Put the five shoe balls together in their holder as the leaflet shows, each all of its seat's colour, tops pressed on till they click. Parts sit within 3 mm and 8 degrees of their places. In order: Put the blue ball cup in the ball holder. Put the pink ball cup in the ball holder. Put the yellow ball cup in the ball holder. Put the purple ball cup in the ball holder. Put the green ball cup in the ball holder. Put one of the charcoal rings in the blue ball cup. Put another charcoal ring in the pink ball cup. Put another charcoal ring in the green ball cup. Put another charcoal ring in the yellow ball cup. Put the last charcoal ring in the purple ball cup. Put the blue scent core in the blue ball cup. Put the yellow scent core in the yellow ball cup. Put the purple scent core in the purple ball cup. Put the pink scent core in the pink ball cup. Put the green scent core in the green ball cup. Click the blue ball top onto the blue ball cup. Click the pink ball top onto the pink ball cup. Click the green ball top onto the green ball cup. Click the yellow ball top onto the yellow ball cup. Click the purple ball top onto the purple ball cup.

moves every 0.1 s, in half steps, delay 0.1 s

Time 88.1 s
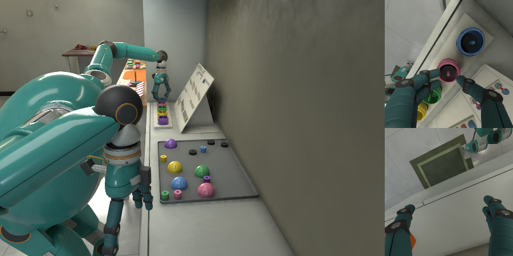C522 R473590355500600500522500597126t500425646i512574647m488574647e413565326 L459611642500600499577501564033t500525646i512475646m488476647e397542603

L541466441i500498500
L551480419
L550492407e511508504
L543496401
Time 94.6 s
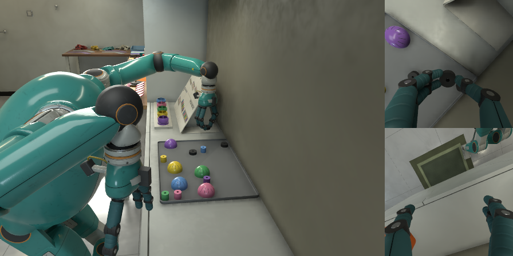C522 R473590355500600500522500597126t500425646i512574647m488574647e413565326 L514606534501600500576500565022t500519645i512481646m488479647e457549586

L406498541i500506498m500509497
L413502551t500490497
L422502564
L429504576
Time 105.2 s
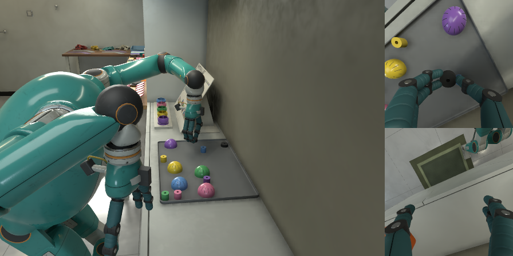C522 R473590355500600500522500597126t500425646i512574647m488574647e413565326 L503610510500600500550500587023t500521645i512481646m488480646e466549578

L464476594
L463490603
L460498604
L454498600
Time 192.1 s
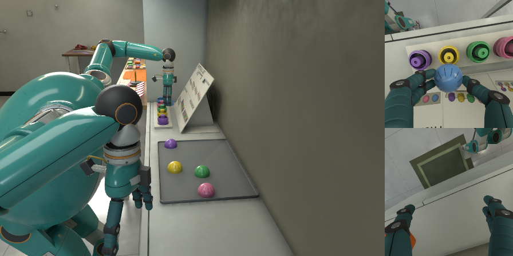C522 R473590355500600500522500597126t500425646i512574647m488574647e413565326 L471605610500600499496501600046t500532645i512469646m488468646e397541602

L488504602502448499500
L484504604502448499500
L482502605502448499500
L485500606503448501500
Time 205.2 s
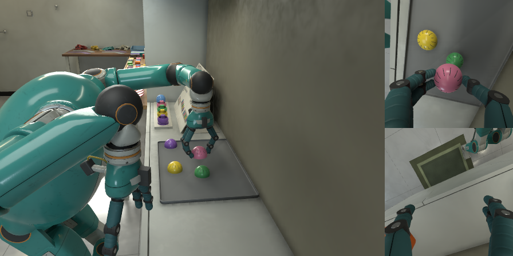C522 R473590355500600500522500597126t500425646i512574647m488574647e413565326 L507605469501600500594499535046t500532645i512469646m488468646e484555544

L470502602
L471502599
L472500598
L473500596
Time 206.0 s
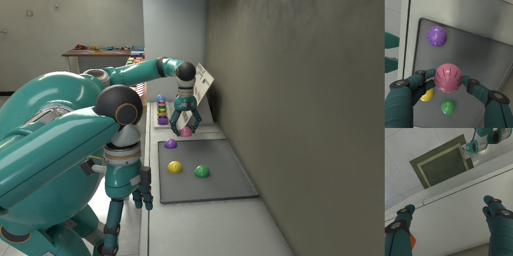C522 R473590355500600500522500597126t500425646i512574647m488574647e413565326 L494605514500600500594500535046t500532645i512469646m488468646e461556584

L472498607
L473500605
L472500603
L474502602
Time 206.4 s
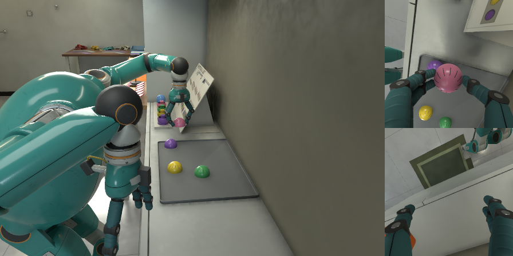C522 R473590355500600500522500597126t500425646i512574647m488574647e413565326 L487605537500600500594500535046t500532645i512469646m488468646e439553598

L474502602
L476504601
L478502600
L475500604
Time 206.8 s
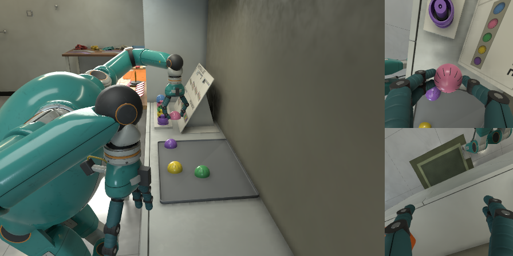C522 R473590355500600500522500597126t500425646i512574647m488574647e413565326 L481606560500600500594500535046t500532645i512469646m488468646e418547604

L472498603
L471498601
L471500601
L471500599e450484492
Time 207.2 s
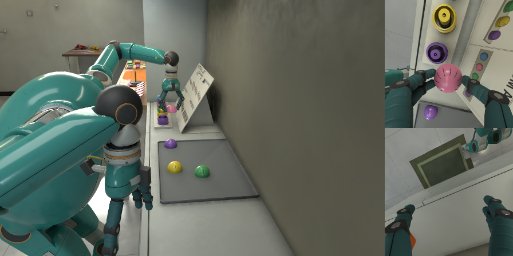C522 R473590355500600500522500597126t500425646i512574647m488574647e413565326 L475605583500600500594500535046t500532645i512469646m488468646e402540602

L472498598
L472498598
L471498599
L470498597
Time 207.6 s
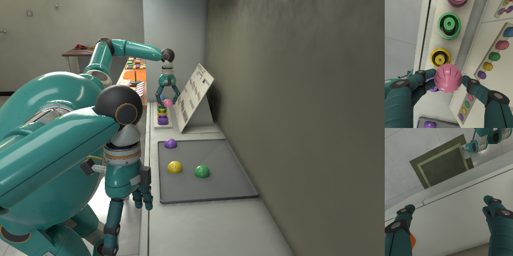C522 R473590355500600500522500597126t500425646i512574647m488574647e413565326 L469605605500600499594500535046t500532645i512469646m488468646e394538601

L469500596
L471504595
L475510589
L481518568
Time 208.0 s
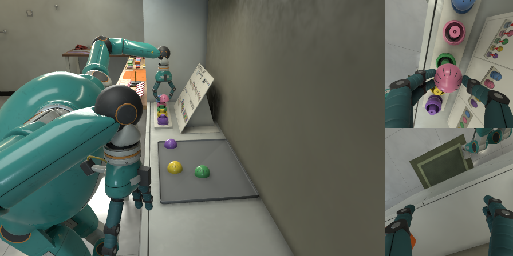C522 R473590355500600500522500597126t500425646i512574647m488574647e413565326 L462606626500600499594500535046t500532645i512469646m488468646e393537600

L490520544
L497514521
hold
hold
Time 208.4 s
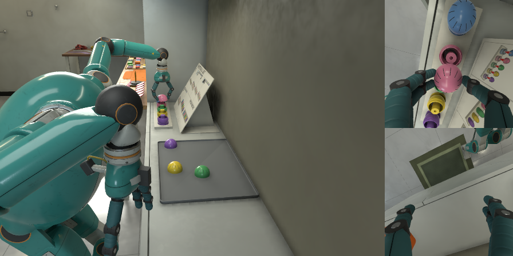C522 R473590355500600500522500597126t500425646i512574647m488574647e413565326 L460609635500600500594500535046t500531645i512469646m488468646e395538601

hold
hold
hold
hold
L496502515
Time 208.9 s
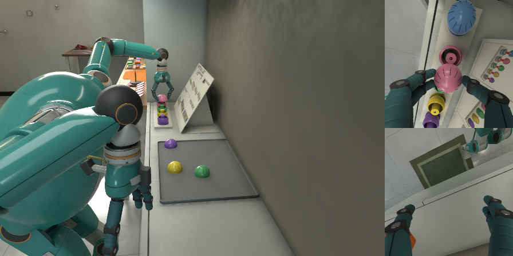C522 R473590355500600500522500597126t500425646i512574647m488574647e413565326 L460609635500600500594500535046t500531645i512469646m488468646e395538601

L493506532
L491512537
L489518534
L493520523
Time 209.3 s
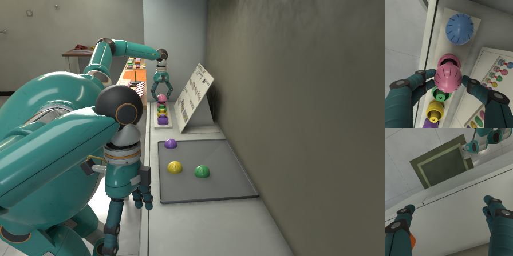C522 R473590355500600500522500597126t500425646i512574647m488574647e413565326 L458612642500600500594500535046t500531645i512469646m488468646e397539602

L497520512
L500520504
L501518502
L500516500
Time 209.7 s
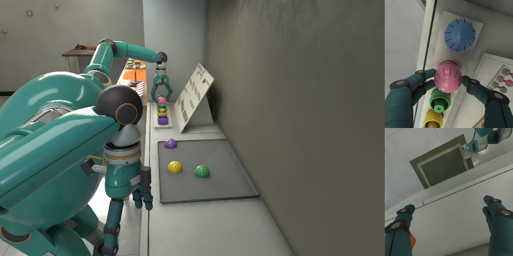C522 R473590355500600500522500597126t500425646i512574647m488574647e413565326 L458616643500600500594500535046t500531645i512469646m488468646e398541602

L502514499
L502510499
L501510502
L501510502
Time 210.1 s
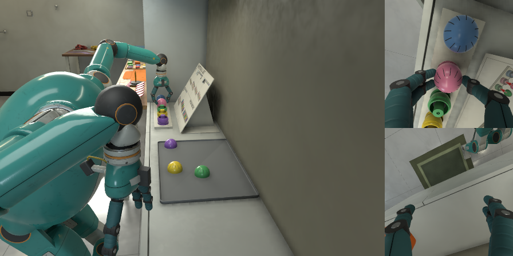C522 R473590355500600500522500597126t500425646i512574647m488574647e413565326 L458617643500600500594500535046t500531645i512469646m488468646e398541602

hold
L501500502
L501492502
L501492502
L500494500
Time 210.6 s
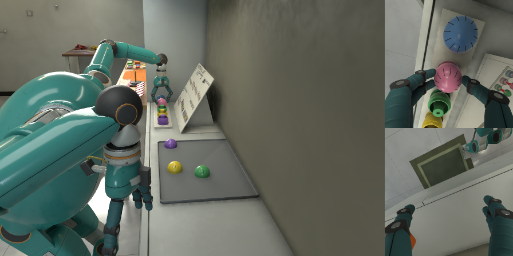C522 R473590355500600500522500597126t500425646i512574647m488574647e413565326 L458617644500600500594500535046t500531645i512469646m488468646e398541602

L499496498
hold
hold
hold
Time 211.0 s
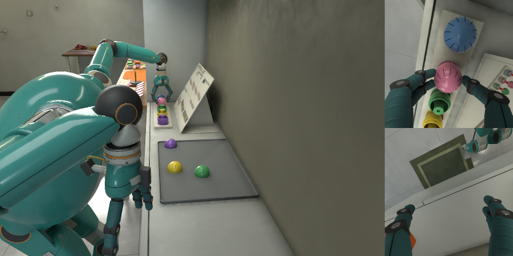C522 R473590355500600500522500597126t500425646i512574647m488574647e413565326 L458616643500600500594500535046t500531645i512469646m488468646e398540602

L500506500t500492498i500506499m500507499
L500514500t500499500i500501500m500501500
L500512500t500502500i500498500m500498500
Lt500503500i500497500m500497500
Lt500504500i500496500m500496500
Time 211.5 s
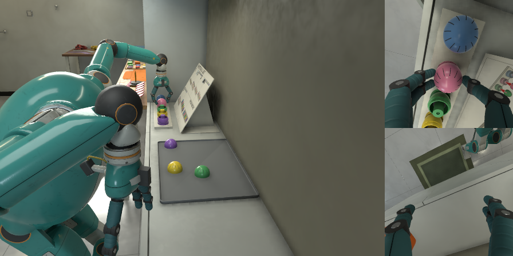C522 R473590355500600500522500597126t500425646i512574647m488574647e413565326 L458617643500600500594500535050t500533645i512467646m488466646e398541602

L500500500t500507500i500493500m500493500
L500484500t500507500m500495500
L501468497t500505500i500496500
L503454488
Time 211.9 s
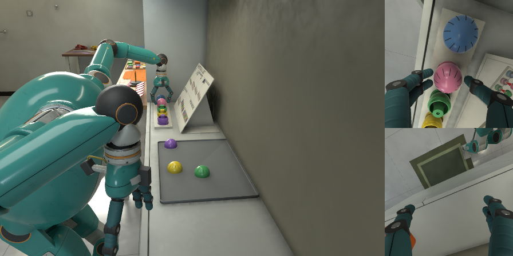C522 R473590355500600500522500597126t500425646i512574647m488574647e413565326 L458616643500600500594500535062t500540645i512461646m488460646e398540602

L507446473e482494495
L518460439e480494496
L529480410e485494496
L536494396
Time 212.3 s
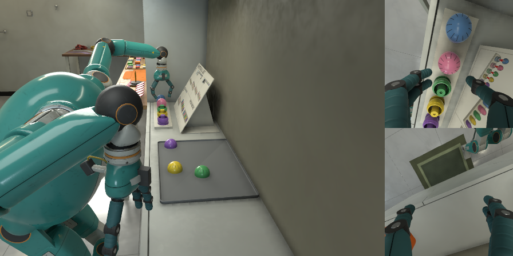C522 R473590355500600500522500597126t500425646i512574647m488574647e413565326 L461606633500600500594500535064t500541645i512460646m488460646e394538601

L536500396
L531500395
L527500395
L528500393
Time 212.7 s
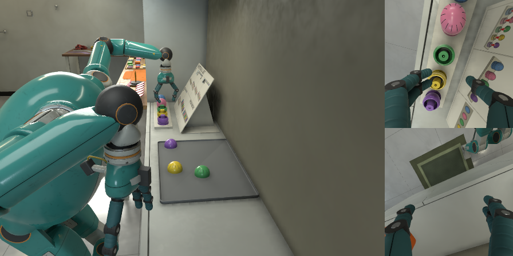C522 R473590355500600500522500597126t500425646i512574647m488574647e413565326 L468606610500600501594500535064t500541645i512460646m488460646e395538601

L530502392
L530500394
L527496395
L524498394
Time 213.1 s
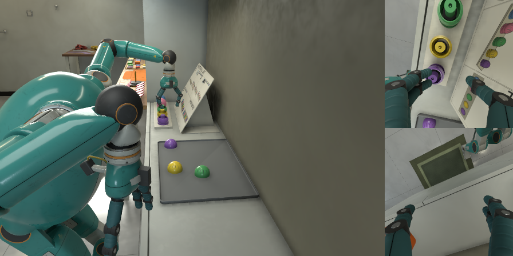C522 R473590355500600500522500597126t500425646i512574647m488574647e413565326 L475606586500600501594500535064t500541645i512460646m488460646e404541603

L524502394
L525502396
L526500398e585524494
L527498395e593526488
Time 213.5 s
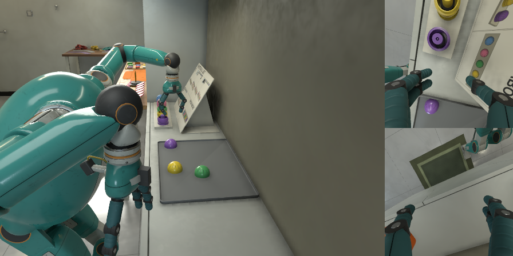C522 R473590355500600500522500597126t500425646i512574647m488574647e413565326 L480606563500600500594500535064t500541645i512460646m488460646e420548603

L528496393e602524478
L528498393e606522467
L530496394e606522458
L534496396
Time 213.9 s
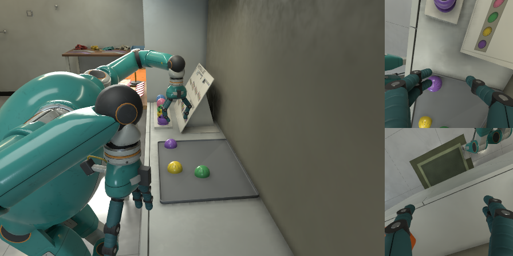C522 R473590355500600500522500597126t500425646i512574647m488574647e413565326 L486605539500600500594500535064t500541645i512460646m488460646e444553596

L537498397
L537500397
L534502396
L534498396
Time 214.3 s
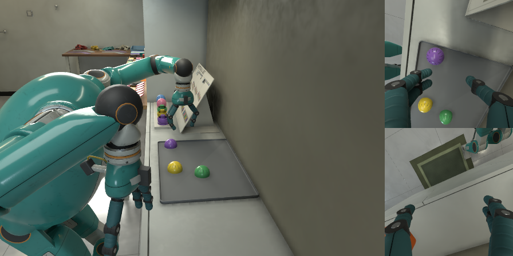C522 R473590355500600500522500597126t500425646i512574647m488574647e413565326 L494605516500600500594500535064t500541645i512460646m488460646e465556580

L537496397
L537500397e559496409
L535504398
L538506401
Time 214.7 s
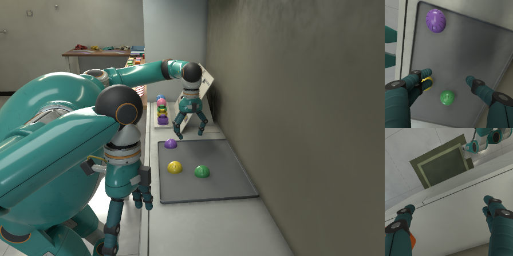C522 R473590355500600500522500597126t500425646i512574647m488574647e413565326 L502605493499600500594500535064t500541645i512460646m488460646e479556560

L544510403
L539526412
L531544429
L518550457
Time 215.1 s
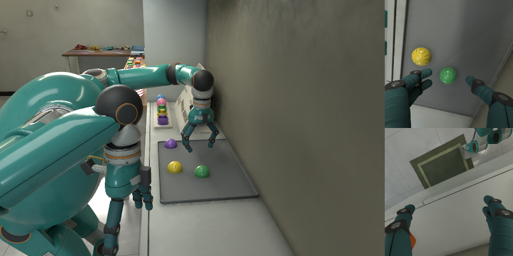C522 R473590355500600500522500597126t500425646i512574647m488574647e413565326 L511609473499600501594501535064t500541645i512460646m488460646e486559540

L506544484
L501526497
L500508500
hold
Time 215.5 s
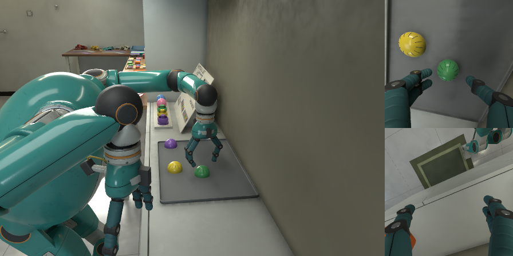C522 R473590355500600500522500597126t500425646i512574647m488574647e413565326 L512617469500600500594500535064t500541645i512460646m488460646e486562538

hold
hold
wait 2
L497514499
L495528498
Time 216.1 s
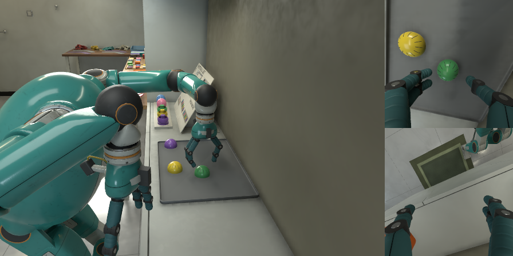C522 R473590355500600500522500597126t500425646i512574647m488574647e413565326 L512618469500600500594500535064t500541645i512460646m488460646e486563538

L497534497
L497536499
L498530501
L500520500
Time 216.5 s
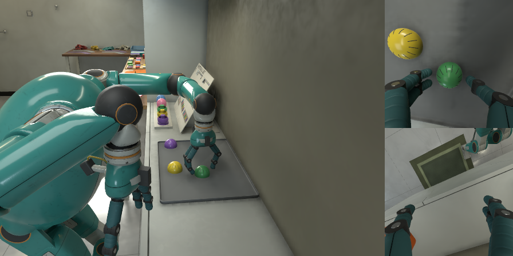C522 R473590355500600500522500597126t500425646i512574647m488574647e413565326 L512625468500600500594500535064t500541645i512460646m488460646e486567538

L502510499
hold
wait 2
L500502500t500495500i500505500m500505500
hold
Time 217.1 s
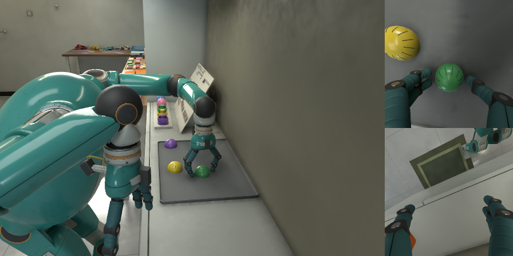C522 R473590355500600500522500597126t500425646i512574647m488574647e413565326 L512626468500600500594500535063t500541645i512461646m488461646e486568538

L500502500t500495500i500505500m500505500
L500502500t500495500i500505500m500505500
L500504500t500495500i500505500m500505500
Li500505500m500505500
